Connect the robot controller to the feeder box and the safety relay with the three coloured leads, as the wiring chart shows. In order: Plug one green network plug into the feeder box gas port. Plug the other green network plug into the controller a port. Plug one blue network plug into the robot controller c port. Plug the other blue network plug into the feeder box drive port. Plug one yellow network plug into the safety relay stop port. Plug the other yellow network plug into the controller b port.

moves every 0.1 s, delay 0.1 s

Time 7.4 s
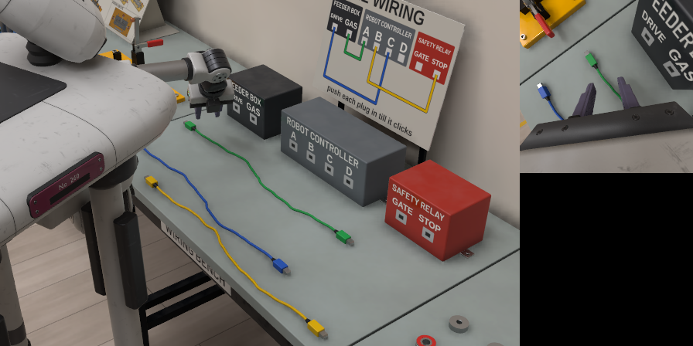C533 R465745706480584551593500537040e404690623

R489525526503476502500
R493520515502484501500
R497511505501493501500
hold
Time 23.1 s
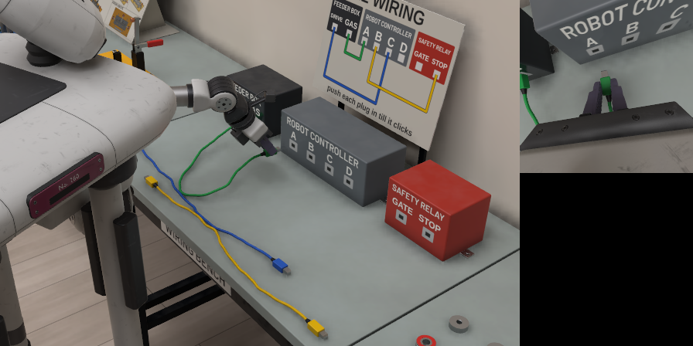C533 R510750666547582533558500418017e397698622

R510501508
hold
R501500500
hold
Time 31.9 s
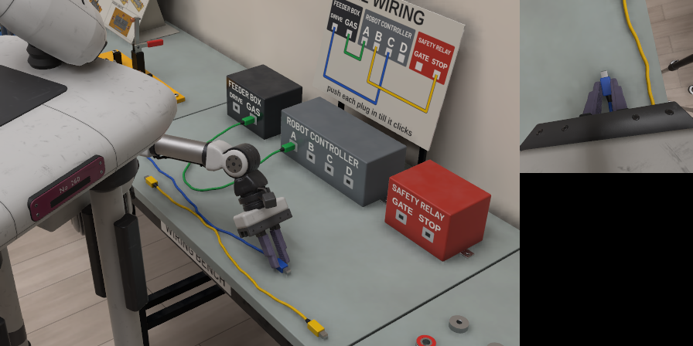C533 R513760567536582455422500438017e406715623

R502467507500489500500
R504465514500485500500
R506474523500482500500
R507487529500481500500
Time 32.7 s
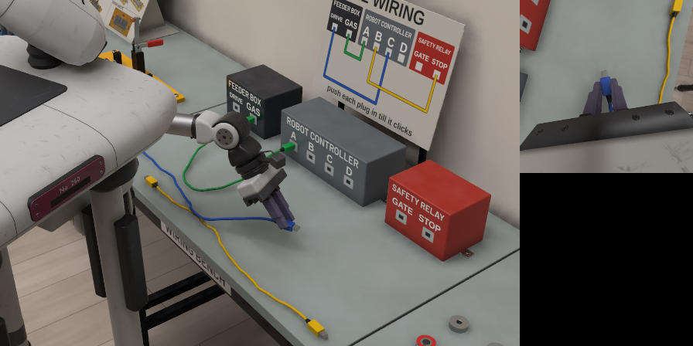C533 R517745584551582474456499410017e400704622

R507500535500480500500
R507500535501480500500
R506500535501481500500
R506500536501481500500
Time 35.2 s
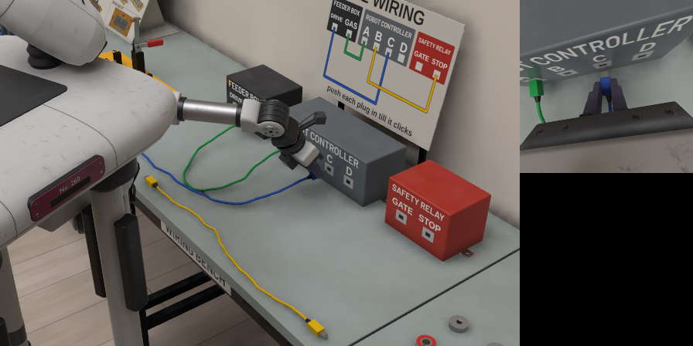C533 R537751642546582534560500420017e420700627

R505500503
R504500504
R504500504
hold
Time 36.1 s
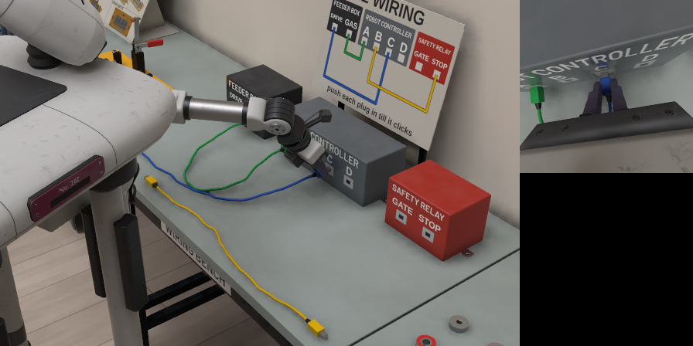C533 R539750644546582534560500420017e422700627

R508500506
R507500506
R507500506
hold
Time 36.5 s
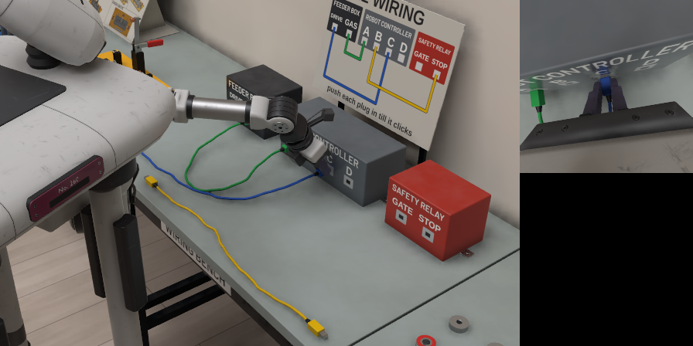C533 R541750645545582534560500420017e424700627

R503500502
R501500501
R500500500
R499500499
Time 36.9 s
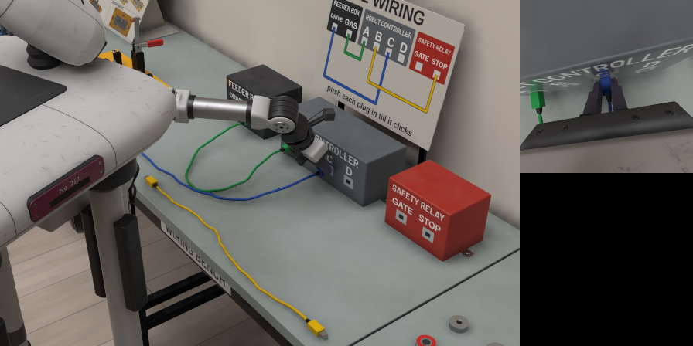C533 R541750645546582534560500420017e424700627

hold
R499500499
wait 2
R499500499500500501523
hold
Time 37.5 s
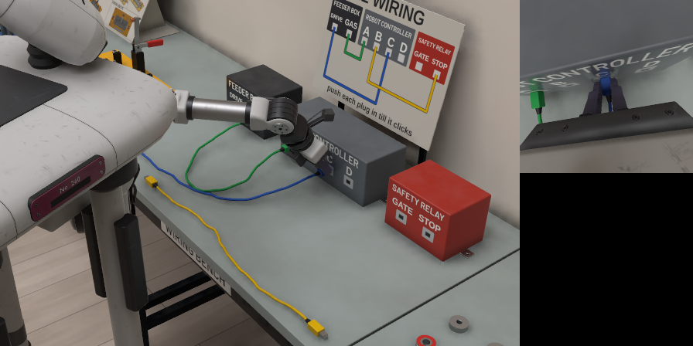C533 R541750645546581535560500420017e423701627

hold
hold
hold
hold
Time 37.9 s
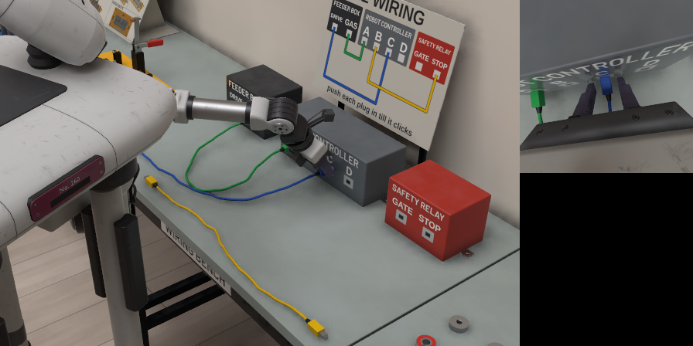C533 R541750645546582535560500420040e423700627

R497495498
R491485494
R479476493500498499500
R466470495500493499500
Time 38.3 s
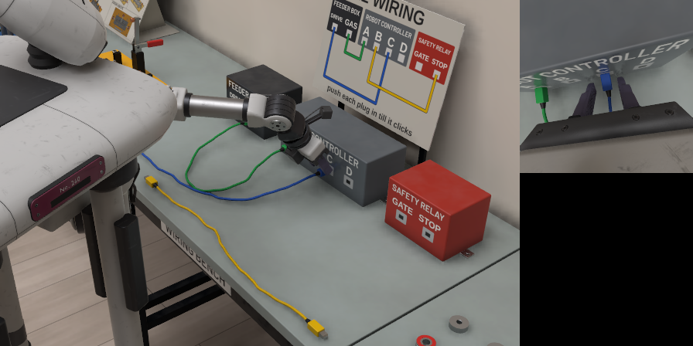C533 R538747644546582535561500420040e422699627

R455475503499488500500
R449486513499483501500
R446496520500480501500
R446501522500480500500
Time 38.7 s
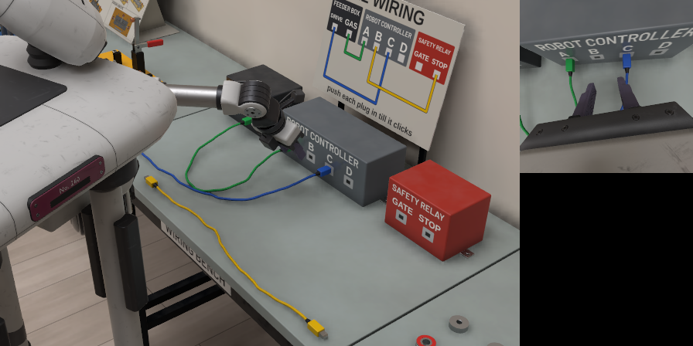C533 R517738647537582544577500436040e405693624

R446502523500480500500
R446502523500479500500
R446502523500479501500
R446502522500479501500
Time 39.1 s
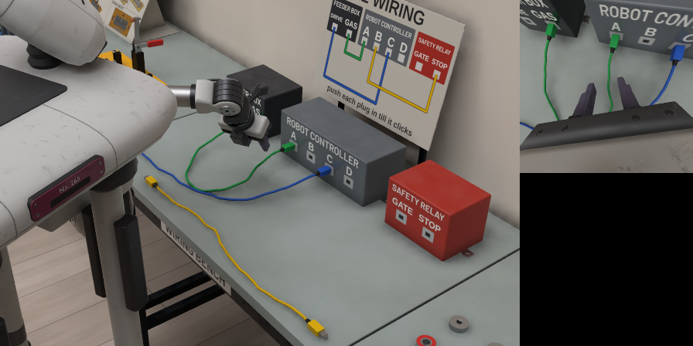C533 R497739656525582552590499457040e394693620

R446502522500479501500
R447502521500479500500
R447502521500480500500e476496485
R446502521500480500500
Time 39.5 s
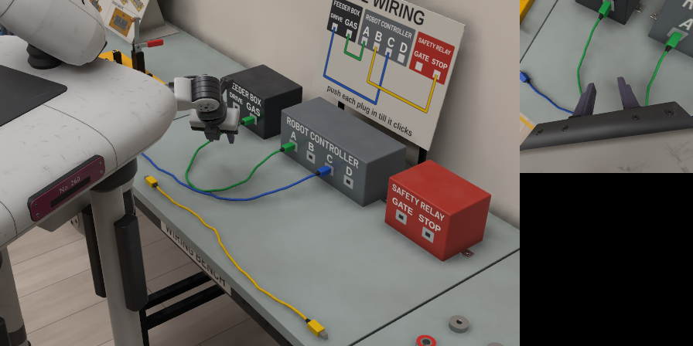C533 R475740664509582557599499485040e383693614

R446501521500479501500
R446502521499479501500
R446502521499480500500
R446503520500480500500
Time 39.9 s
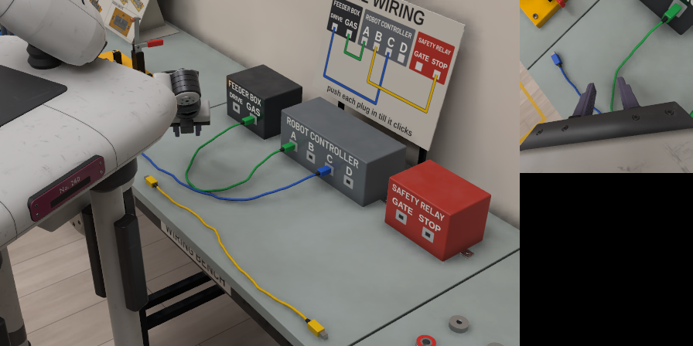C533 R450741674490582556598500518040e373692607

R447503520500479500500
R449504519500479501500
R454508518500480501500
R460514516500480501500
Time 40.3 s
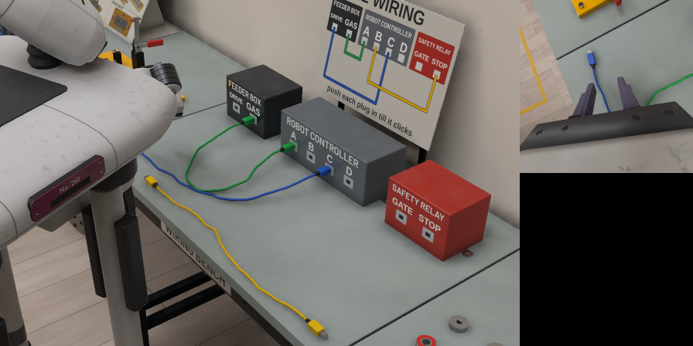C533 R430743682474582551589500545040e369693604

R470517512500483500500
R482516508501487500500
R491512504501492500500
hold
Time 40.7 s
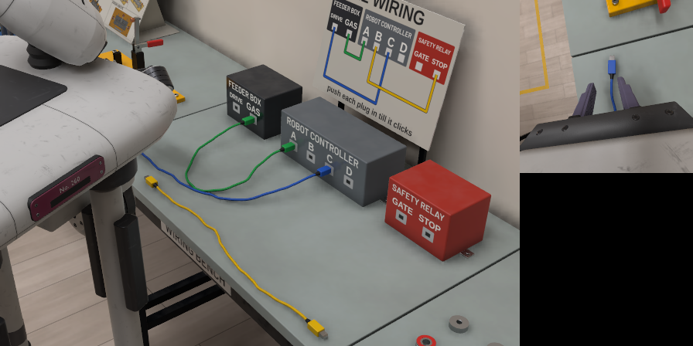C533 R421748686466582545579500561040e369696604

hold
hold
hold
hold
R499501506500504500500
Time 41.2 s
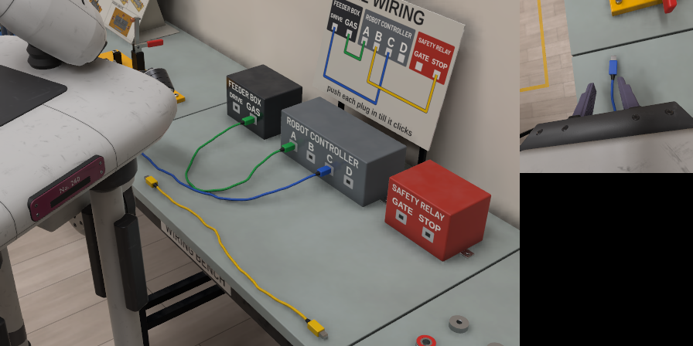C533 R421749686465582545578500562040e370696605

R498503513500509501500
R495505518500513501500
R495507520500515500500
R495513518500512500500
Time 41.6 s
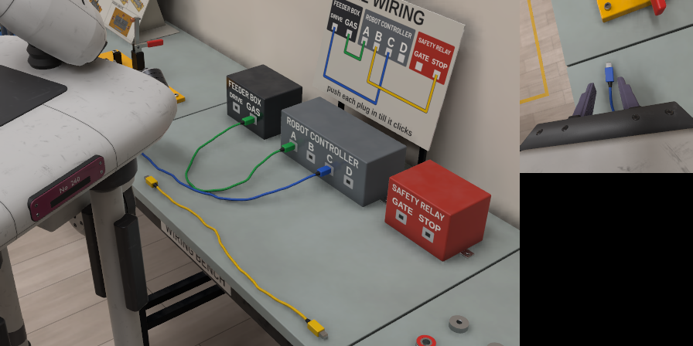C533 R419751693472582550587500549040e368697604

R497519514500508500500
R498521510500504500500
R498518506500502500500
R499511502
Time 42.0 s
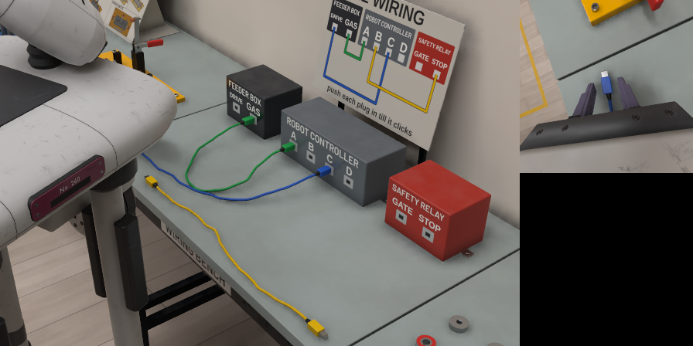C533 R418758697475582552591501542040e368701604

hold
R500500500
R500500500500500500460
hold
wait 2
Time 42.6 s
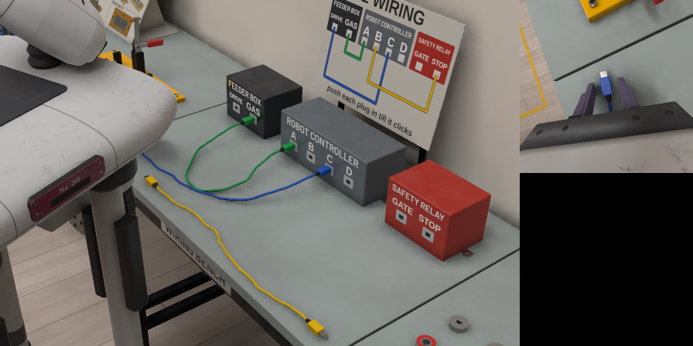C533 R418760697476582552591501542039e368702604

hold
hold
hold
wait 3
R500487501500503500500
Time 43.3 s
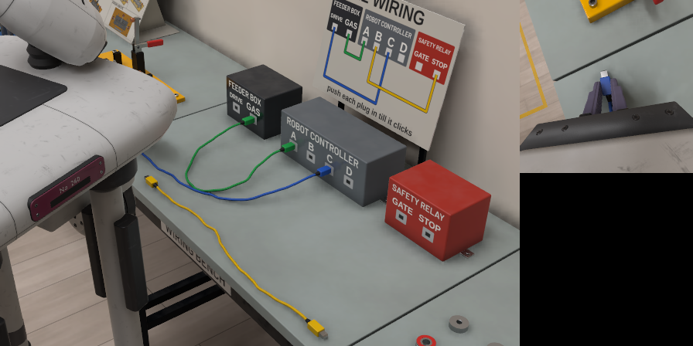C533 R418760697476582552591501542017e368702604

R502475501500506500500
R507465503500512500500
R514465506500517500500
R521475509500519499500
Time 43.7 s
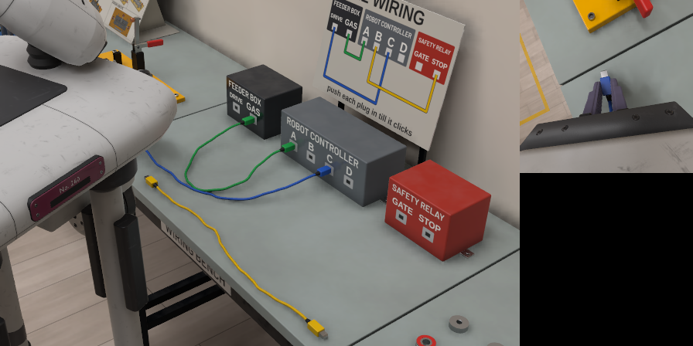C533 R420749698482582554595501530017e367696602

R527488511500520499500
R531498512500521500500
R532500512500521500500
R531500511500520499500
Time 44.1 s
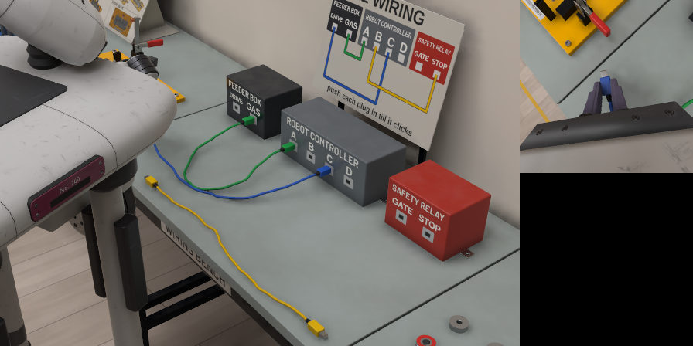C533 R431745703498582557600501502017e370696605

R531500511500520499500
R531501511501521500500
R531501511501521500500
R531500510500520499500
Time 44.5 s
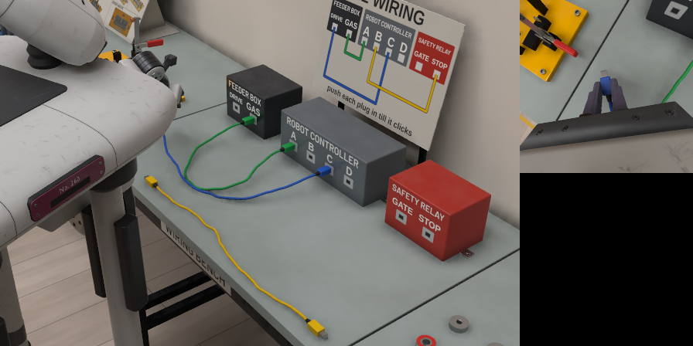C533 R444745707515582555596501473017e374699609

R531499510500520499500
R531500510500521500500
R531501510500521500500
R531502511500520500500
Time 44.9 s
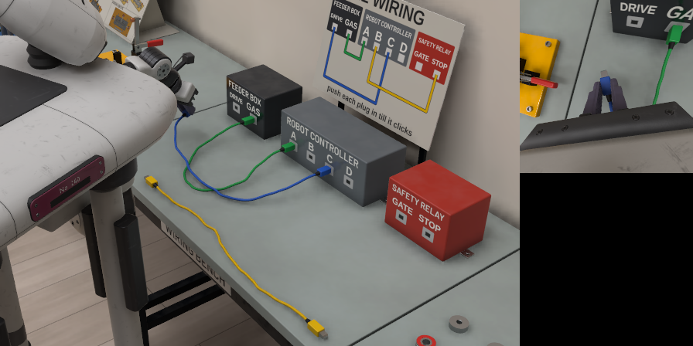C533 R457745711531582548585500447017e382701614

R531504511500520500500
R530511513500520500500
R529515515500519500500
R525514515500513500500
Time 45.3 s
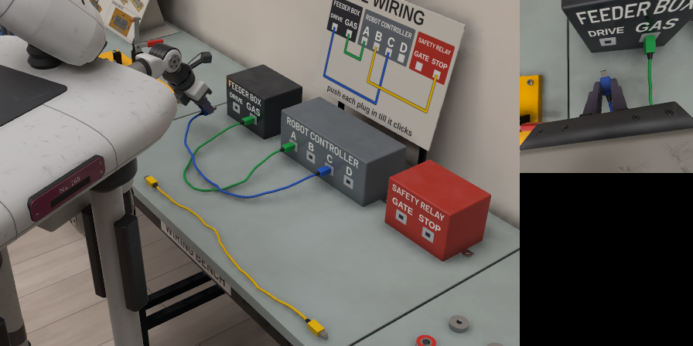C533 R469747716543582538566499425017e395706620

R520507513
R511502508501501500500
R504500503
hold
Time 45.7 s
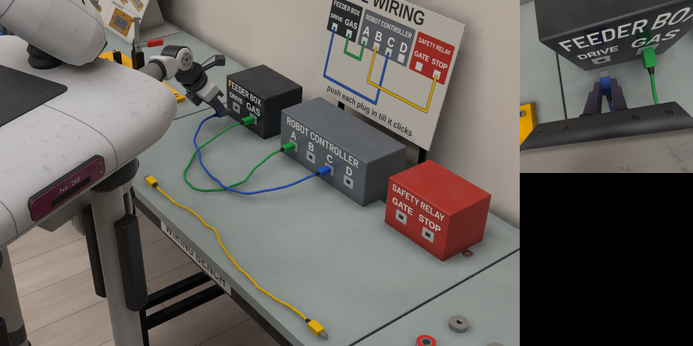C533 R476750721546582534560500420017e403707623

hold
R503500502500501500500
R506499504
R507499505
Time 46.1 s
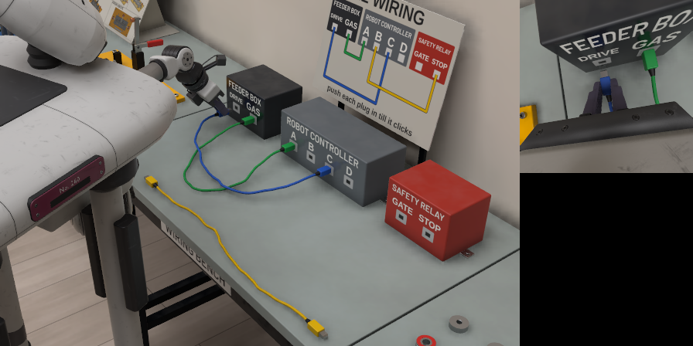C533 R477750721547582534559500419017e403707623

R506499505
R505499504
R504500503
R504500503
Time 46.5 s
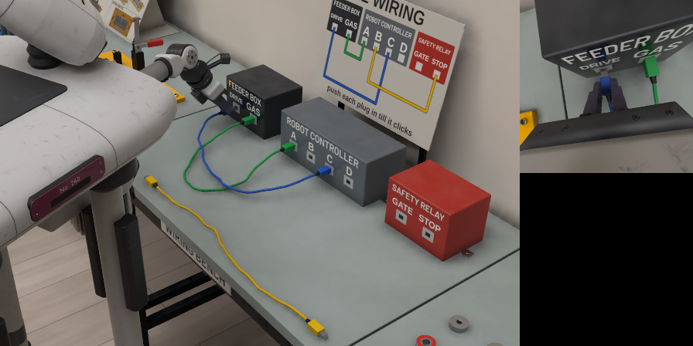C533 R479750723547582534559500419017e408707624

R505500503
hold
R502500502
hold
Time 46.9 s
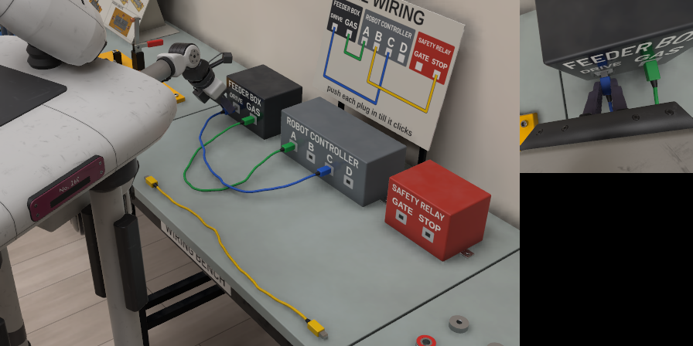C533 R480750724546582534559500419017e410707625

hold
R504500503
R506500505
R508501506
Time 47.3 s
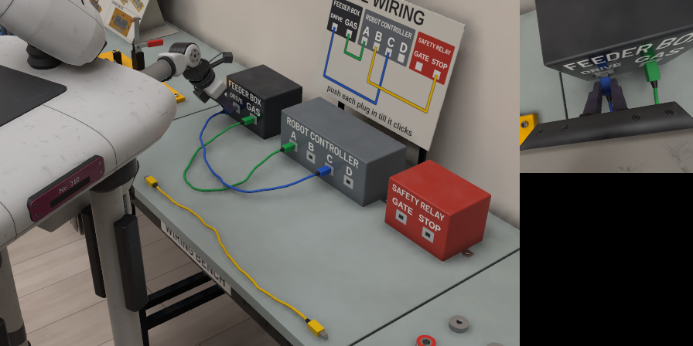C533 R481750724546582534559500419017e410706625

R508501506
R508501506
hold
R503501502
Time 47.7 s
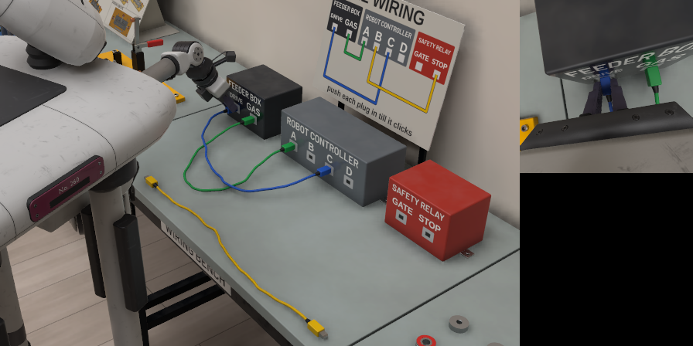C533 R482750725546582533559499419017e414706626

R501501501
R500501500
R499500499
hold
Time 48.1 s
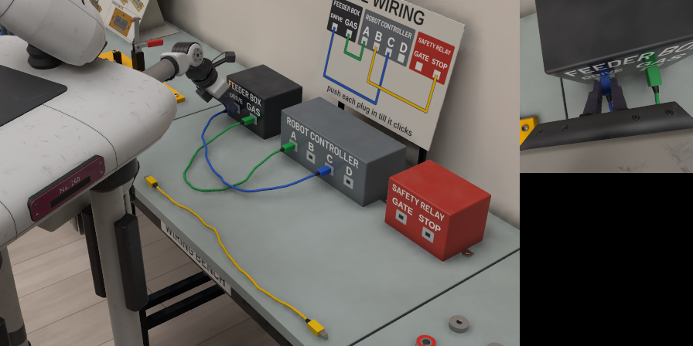C533 R482750725547582534559500419017e413706625

R499500499
hold
hold
R499500499499501500523
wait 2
